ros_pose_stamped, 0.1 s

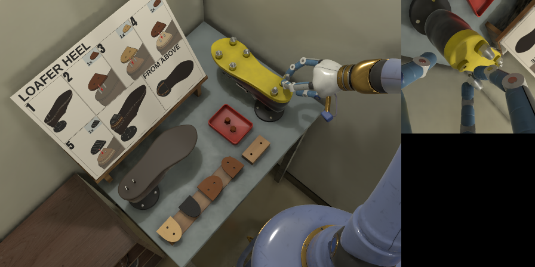R 412 -276 164, 74 17 -65, 61 22 76, 42, tips 0 -54 147, 13 9 147, -15 8 147. Base. Camera 206 227 1008, 30 -26 -92, -74 -68 -5
pose: {position: {x: 0.4119, y: -0.2764, z: 0.1641}, orientation: {x: 0.537, y: 0.731, z: 0.320, w: 0.273}}
gripper: {position: 0.0423}
thumb: {thumb_x: 0.0000, thumb_y: -0.0539, thumb_z: 0.1469}
index: {index_x: 0.0134, index_y: 0.0094, index_z: 0.1474}
middle: {middle_x: -0.0152, middle_y: 0.0080, middle_z: 0.1471}
base: {forward: 0.0000, left: 0.0000, turn_left: 0.000}

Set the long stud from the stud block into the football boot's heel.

pose: {position: {x: 0.4143, y: -0.2762, z: 0.1582}, orientation: {x: 0.538, y: 0.731, z: 0.320, w: 0.274}}
gripper: {position: 0.0274}
thumb: {thumb_x: 0.0000, thumb_y: -0.0538, thumb_z: 0.1469}
index: {index_x: 0.0067, index_y: 0.0088, index_z: 0.1450}
middle: {middle_x: -0.0095, middle_y: 0.0066, middle_z: 0.1444}
